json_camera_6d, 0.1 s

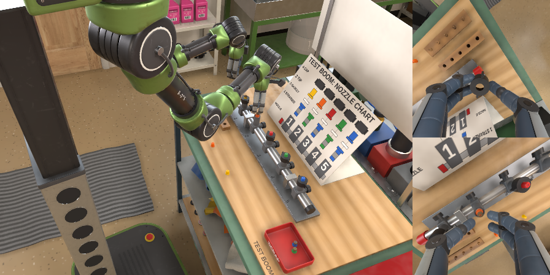R 190 -112 1371, -4 81 58, -9 58 -81, 21, tips 0 -19 145, 12 19 147, -12 19 146. L 116 -260 1485, -3 70 71, 38 -65 66, 23, tips 0 20 144, 12 -20 146, -12 -20 146. Base. Camera 1904, 3 -71 -70
{"right": {"position": [0.190, -0.112, 1.371], "rotation": [0.995, 0.089, -0.048, -0.091, 0.579, -0.810], "gripper": 0.021, "thumb": [0.000, -0.019, 0.145], "index": [0.012, 0.019, 0.147], "middle": [-0.012, 0.019, 0.146]}, "left": {"position": [0.116, -0.260, 1.485], "rotation": [-0.925, -0.287, 0.250, 0.380, -0.649, 0.660], "gripper": 0.023, "thumb": [0.000, 0.020, 0.144], "index": [0.012, -0.020, 0.146], "middle": [-0.012, -0.020, 0.146]}, "base": [0.000, 0.000, 0.000]}

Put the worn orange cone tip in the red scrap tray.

{"right": {"position": [0.190, -0.099, 1.383], "rotation": [0.995, 0.084, -0.048, -0.088, 0.580, -0.810], "gripper": 0.013, "thumb": [0.000, -0.014, 0.145], "index": [0.012, 0.014, 0.147], "middle": [-0.012, 0.014, 0.146]}, "left": {"position": [0.116, -0.260, 1.485], "rotation": [-0.925, -0.287, 0.250, 0.380, -0.649, 0.660], "gripper": 0.008, "thumb": [0.000, -0.003, 0.134], "index": [0.012, 0.001, 0.138], "middle": [-0.012, 0.000, 0.138]}, "base": [0.000, 0.000, 0.000]}
